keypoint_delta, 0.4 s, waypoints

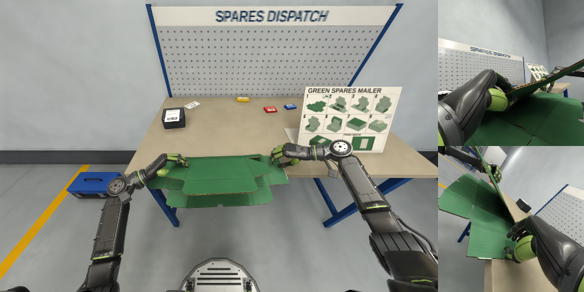R 254 509 400, -40 90 15, -85 -43 30, 21, tips 15 31 123, 21 67 125, 4 67 125, -12 67 122, -27 69 109. L -133 456 338, 89 42 16, -25 75 -61, 0, tips 18 -44 123, 22 -56 124, 6 -59 126, -13 -60 123, -26 -57 109. Base. Head 0 45. Camera 533, 0 71 71, 100 0 0

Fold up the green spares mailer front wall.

R500506501512506494488494502t501486502i500500500m500500500r500500500l500500500 L500510505499506486501502494t505461474i498520491m500517493r501508496l499501499 B500500500
